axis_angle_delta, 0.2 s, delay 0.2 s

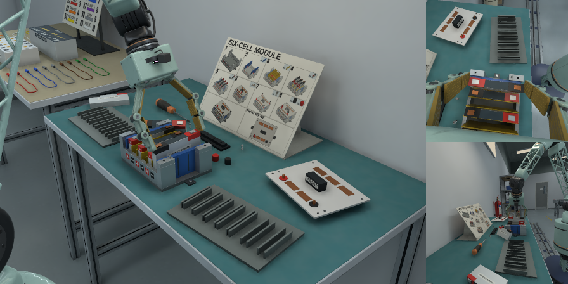R 233 -563 124, -50 -7 -87, -4 100 -6, 147. Camera -680 3 668, 71 -53 -46, -60 -80 0

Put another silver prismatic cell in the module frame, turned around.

position: -0.1 -0.5 -0.8; rotation: 1.00 0.00 -0.08 3.1; gripper: 13.0
